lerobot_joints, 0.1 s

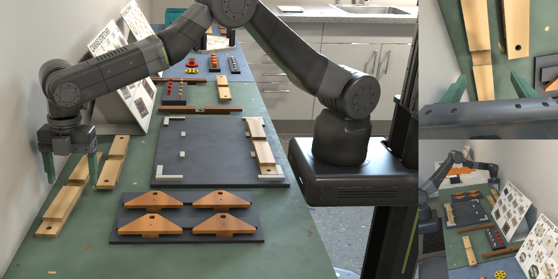R joints -22 63 44 0 74 118, 727 199 901, 0 0 -100, -99 10 0, 82. Torso joints 455. Base. Camera 477 1069 1396, -5 -91 -42, -100 5 2
{"j1.pos": -21.9, "j2.pos": 62.8, "j3.pos": 43.6, "j4.pos": 0.3, "j5.pos": 73.6, "j6.pos": 117.6, "grip.pos": 75, "t1.pos": 455.0, "forward.pos": 0.0, "left.pos": 0.0, "turn_left.pos": 0.0}

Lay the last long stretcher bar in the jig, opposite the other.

{"j1.pos": -21.9, "j2.pos": 64.6, "j3.pos": 44.1, "j4.pos": 0.0, "j5.pos": 71.2, "j6.pos": 117.6, "grip.pos": 75, "t1.pos": 455.1, "forward.pos": -0.1, "left.pos": 0.0, "turn_left.pos": 0.0}
